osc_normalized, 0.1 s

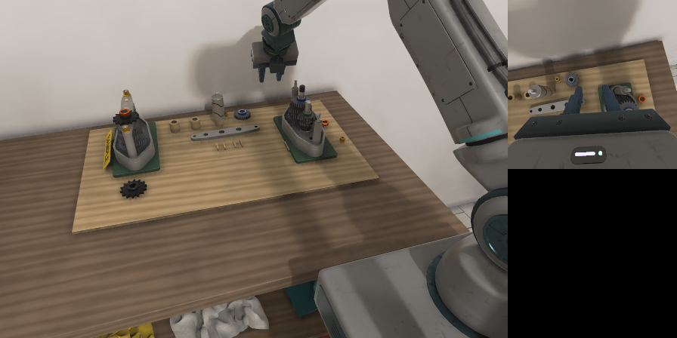R 757 113 159, 49 -6 -87, -11 -99 1, 37. Base. Camera -132 403 613, 74 -20 -64, -27 -96 -1

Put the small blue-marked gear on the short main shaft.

[0.070, 0.082, -0.095, 0.003, -0.001, 0.107, 0.32, 0.000, 0.000, 0.000]
